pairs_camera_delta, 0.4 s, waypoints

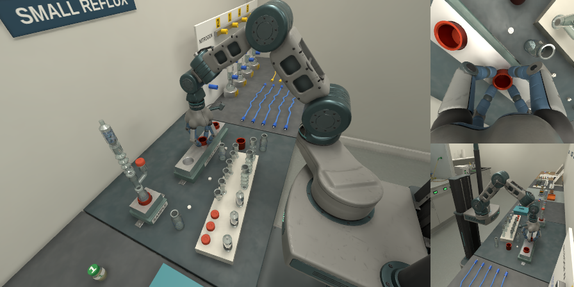R -55 -19 824, 7 75 66, -44 62 -65, 40, tips 0 -29 157, 30 0 157, 0 30 157, -29 0 156. Base. Camera 604, -7 -75 -66

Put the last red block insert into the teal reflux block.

position x=+12 y=-20 z=-16 rotation rx=-0.2 ry=+2.4 rz=+1.9 grip=+24 thumb thumb_x=+0 thumb_y=-12 thumb_z=+1 index index_x=+12 index_y=+0 index_z=+1 middle middle_x=+0 middle_y=+11 middle_z=+1 ring ring_x=-12 ring_y=+0 ring_z=+1 | base forward=+0 left=+0 turn_left=+0.0
